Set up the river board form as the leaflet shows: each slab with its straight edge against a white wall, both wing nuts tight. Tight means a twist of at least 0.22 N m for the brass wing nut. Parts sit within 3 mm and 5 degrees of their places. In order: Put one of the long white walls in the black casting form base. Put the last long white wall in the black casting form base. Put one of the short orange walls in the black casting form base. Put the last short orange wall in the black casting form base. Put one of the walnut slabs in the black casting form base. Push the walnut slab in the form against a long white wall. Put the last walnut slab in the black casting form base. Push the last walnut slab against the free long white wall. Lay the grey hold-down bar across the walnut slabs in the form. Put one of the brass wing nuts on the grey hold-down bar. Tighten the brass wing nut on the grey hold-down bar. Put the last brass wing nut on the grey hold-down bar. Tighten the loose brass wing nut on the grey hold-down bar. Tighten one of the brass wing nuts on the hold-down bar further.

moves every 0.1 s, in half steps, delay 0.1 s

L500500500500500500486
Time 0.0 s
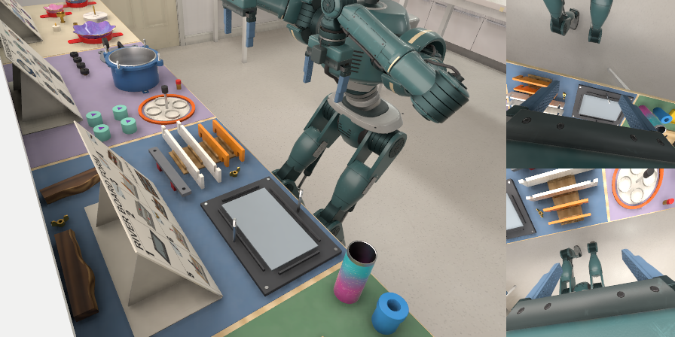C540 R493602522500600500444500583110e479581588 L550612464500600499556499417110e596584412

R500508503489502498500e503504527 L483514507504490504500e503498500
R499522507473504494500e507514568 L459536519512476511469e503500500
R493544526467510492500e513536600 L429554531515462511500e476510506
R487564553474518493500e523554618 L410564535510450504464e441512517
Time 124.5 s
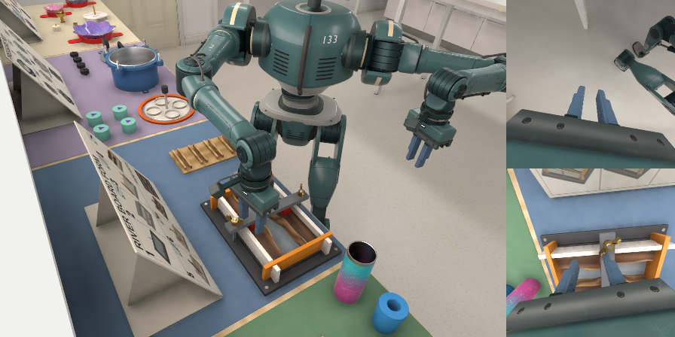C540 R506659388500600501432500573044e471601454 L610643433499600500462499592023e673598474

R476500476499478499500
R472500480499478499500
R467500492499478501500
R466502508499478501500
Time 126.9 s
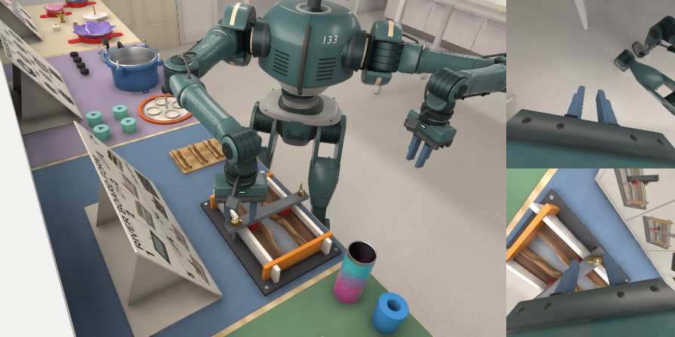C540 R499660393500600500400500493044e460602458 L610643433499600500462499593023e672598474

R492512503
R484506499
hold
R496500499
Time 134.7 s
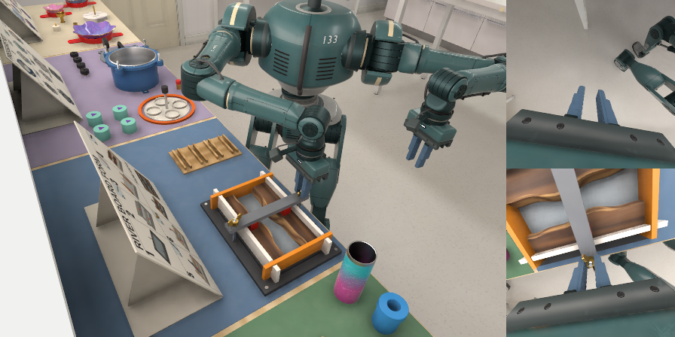C540 R538662420501600501453500588015e471602454 L610643433499600500462499593023e672598474

R500498500500510500500
R500498500500510500500
R500498500500510500500
R500498500500508500500
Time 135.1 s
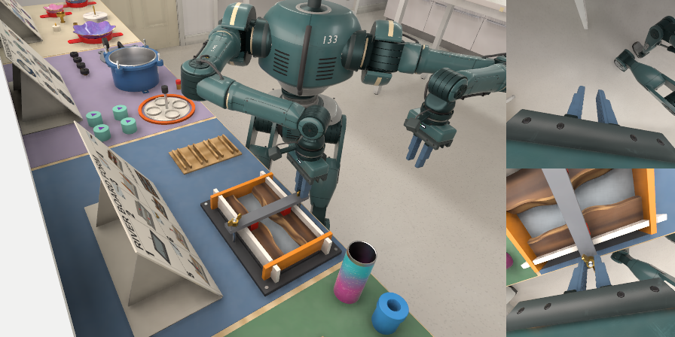C540 R538662420501600501458500591015e471602454 L610643433499600500462499593023e673598474

R500498500500506500500
hold
hold
hold
hold
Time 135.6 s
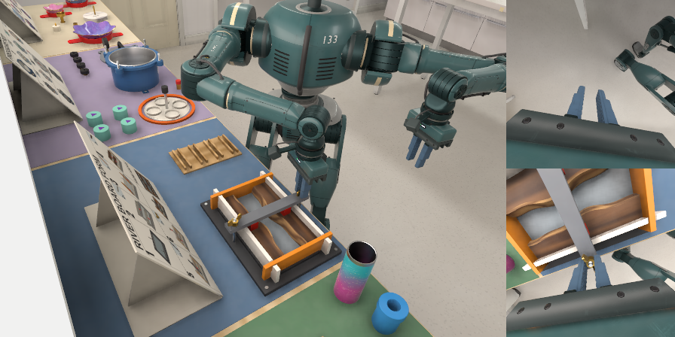C540 R538662420501600501461500592015e471602454 L610643433499600500462499593023e673598474

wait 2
R500498500500532500500
R500498500500558500500
R500498500500546500500
R500498500500520500500
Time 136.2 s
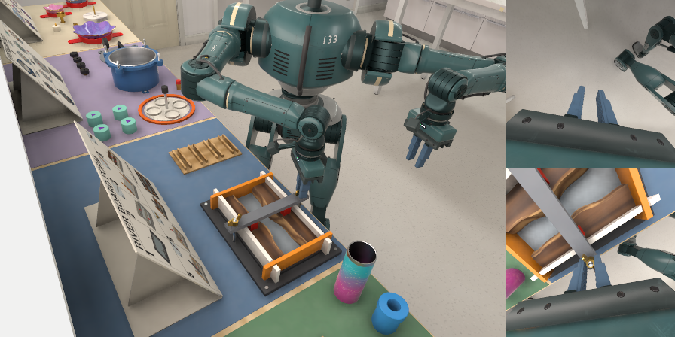C540 R538662420501600501486500599015e471602454 L610643433499600500462499592023e673598474

hold
hold
R500498500500502500516
hold
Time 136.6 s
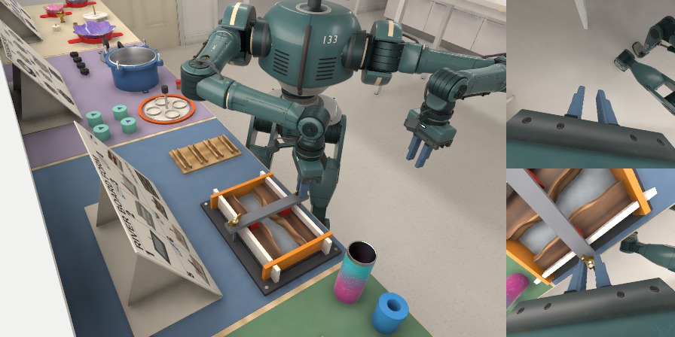C540 R538662420501600500488500599019e471602454 L610643433499600500462499593023e673598474

hold
hold
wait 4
R500502500
hold
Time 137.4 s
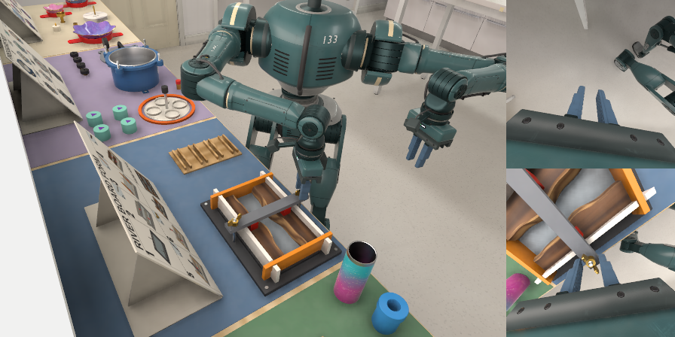C540 R538662420501600500489500599031e471602454 L610643433499600500462499592023e673598474

hold
hold
R499470507500500500506
R497440521500500500520e489460503
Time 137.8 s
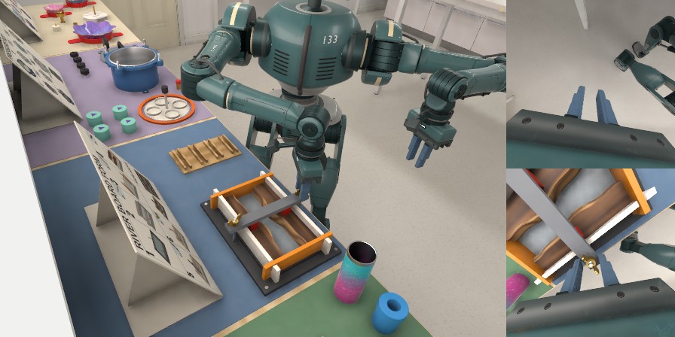C540 R538660420501600501488499599035e471601454 L610643433499600500462499592023e673598474

R489430554
R484438587500500500522
R480442603
R482442607
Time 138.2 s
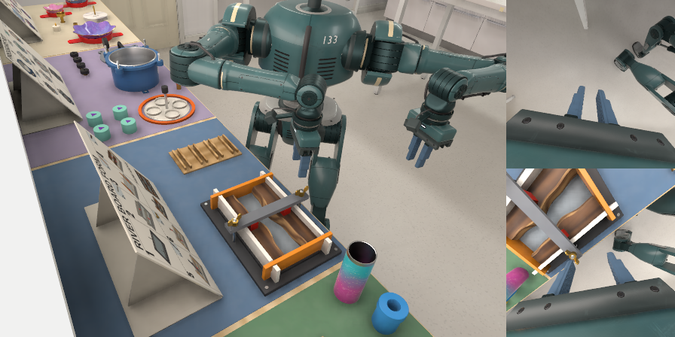C540 R535646436501600500489500599066e463592457 L610643433499600500462499593023e673598474

R480448603
R481454593501500501500
R484466572
R490476550
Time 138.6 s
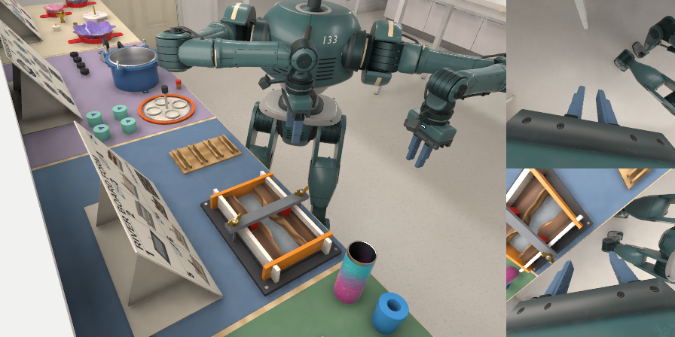C540 R532636455501600499489501599066e457586461 L610643433499600500462499592023e673598474

R494488527
R498494511
hold
hold
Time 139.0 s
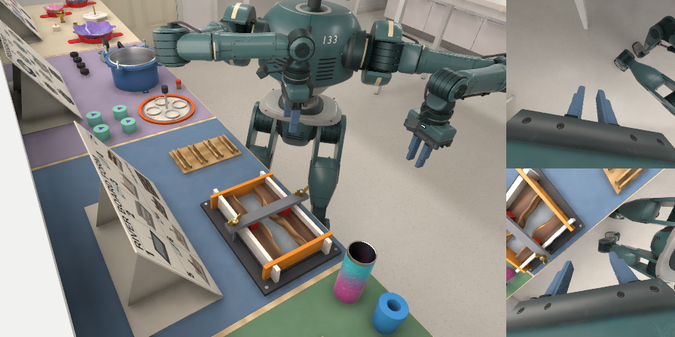C540 R531634459501600500489500599066e456585461 L610643433499600500462499592023e672598474

R500500500
hold
hold
hold
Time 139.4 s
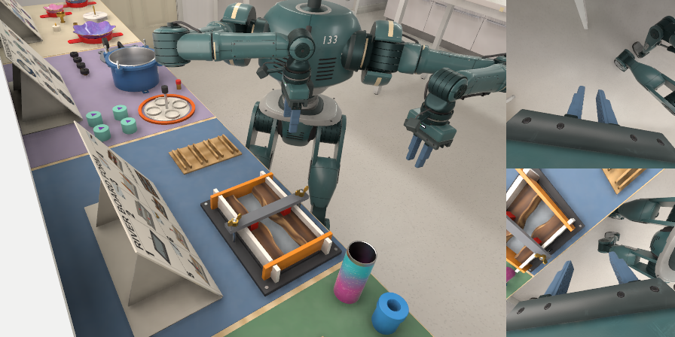C540 R531634459501600500489500599066e456585461 L610643433499600500462499592023e673598474

hold
hold
hold
hold
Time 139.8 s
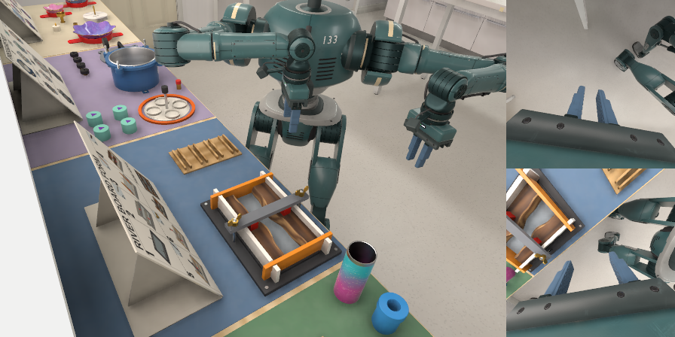C540 R531634459501600500489500599066e456585461 L610643433499600500462499593023e673598474

done
